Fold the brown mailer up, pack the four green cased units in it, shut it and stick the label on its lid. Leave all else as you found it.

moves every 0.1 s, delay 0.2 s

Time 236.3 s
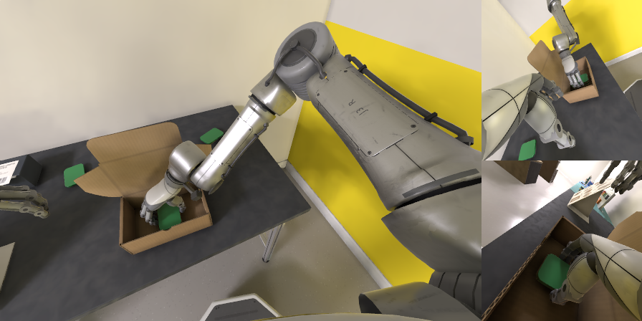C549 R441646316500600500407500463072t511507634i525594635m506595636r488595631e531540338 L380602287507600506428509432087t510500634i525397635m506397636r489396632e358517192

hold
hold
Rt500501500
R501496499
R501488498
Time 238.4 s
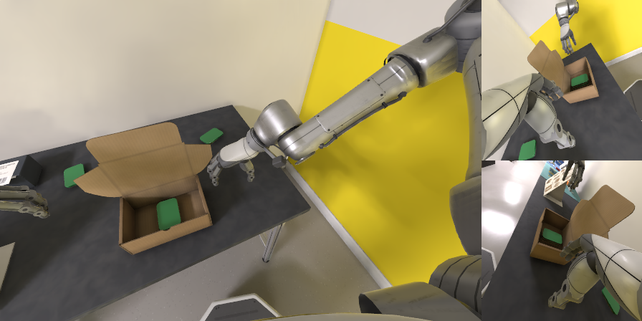C549 R495620333499600500400499501087t510500634i525603635m506603636r488603631e592522329 L379602287507600506428509432087t510500634i525397635m506397636r489396632e357517192

R500499544500512499500
R485500549500512499500
R475499554501512499500
R471498556501513500500
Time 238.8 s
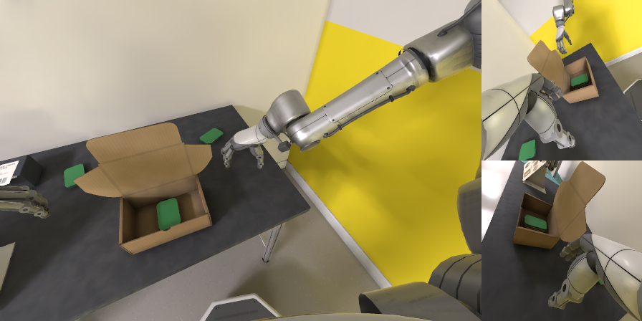C549 R500621350500600499402500519087t510500634i525603635m506603636r488603631e596520327 L379602287507600506428509432087t510500634i525397635m506397636r489396632e357517192

R470498555501512500500
R470498555501512500500
R470498556502512500500e446502511
R469498557502513500500e458520512
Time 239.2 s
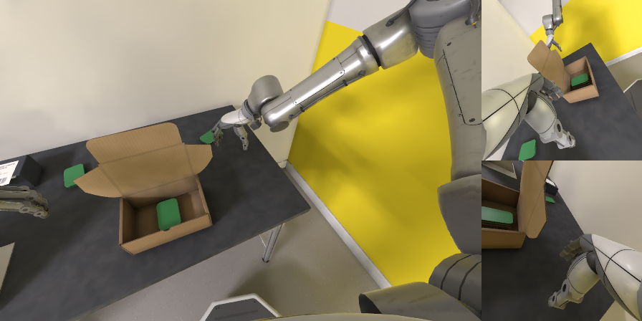C549 R488621373500600499407501536087t510500634i525603635m506603636r488603631e578518333 L379602287506600506428508432087t510500634i525397635m506397636r489396632e358517192

R469498557502513500500e471538514
R471499558502513500500e468543513
R472500557502512500500e457542510
R471502553502511500500e450543505
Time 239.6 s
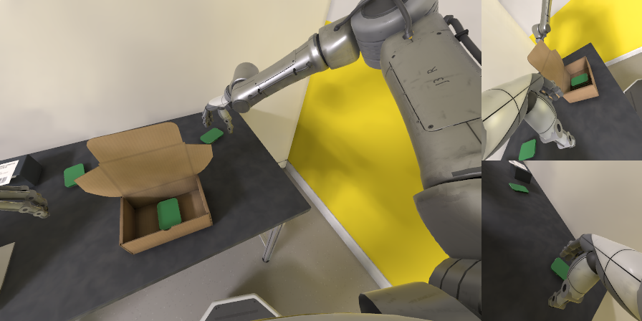C549 R474620400500600499416501554087t510500634i525603635m506603636r488603631e557528339 L379602287506600506428509431087t510500634i525397635m506397636r489396632e358517191

R475510544502510500500
R485527526502507500500
R495535511
R500522503
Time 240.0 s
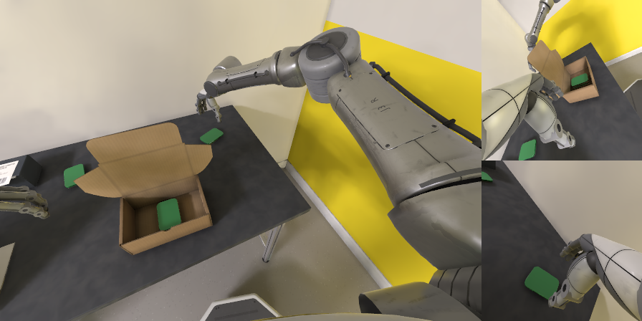C549 R465624417500600499424501565087t510500634i525603635m506603636r488603631e543542340 L379602286507600506428509431087t510500634i525397635m506397636r489396632e358517191

R501507500
hold
hold
hold
